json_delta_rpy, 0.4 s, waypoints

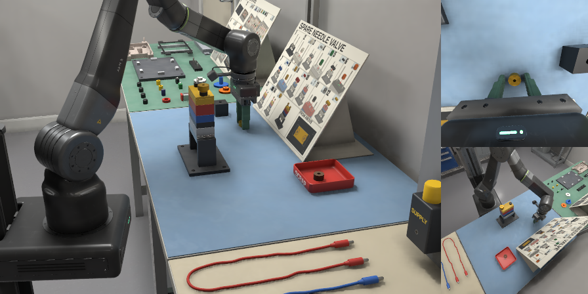R 484 310 15, 0 0 -100, -20 98 0, 42. Base. Camera 363 -1150 598, 3 91 -41, 100 -4 -1

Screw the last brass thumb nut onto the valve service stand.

{"arm": {"position": {"x": 1.1, "y": 0.6, "z": -0.2}, "grip": 0.34}, "base": {"forward": -0.1, "left": 0.1, "turn_left": 0.0}}
